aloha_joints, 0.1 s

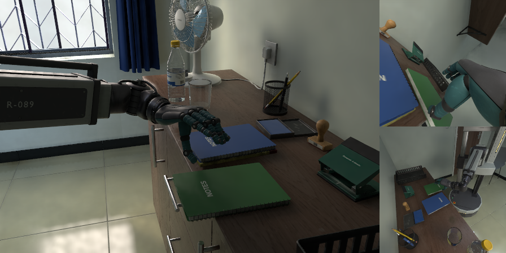R joints 11 75 19 -81 -86 93, 495 -310 69, -23 -66 -71, 3 -74 67, 85, tips 15 -3 122, 21 98 121, 4 96 123, -12 97 120, -28 97 101. Torso joints 566. Camera -78 -599 404, 79 46 -41, 50 -87 -1
[0.197, 1.314, 0.019, -1.417, -1.499, 1.628, 0.91, 0.015, -0.003, 0.122, 0.021, 0.098, 0.121, 0.004, 0.096, 0.123, -0.012, 0.097, 0.120, -0.028, 0.097, 0.101, 0.566]

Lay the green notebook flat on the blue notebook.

[0.116, 1.178, 0.019, -1.583, -1.607, 1.826, 0.71, 0.015, 0.008, 0.122, 0.021, 0.088, 0.123, 0.004, 0.085, 0.123, -0.012, 0.087, 0.120, -0.028, 0.091, 0.104, 0.566]
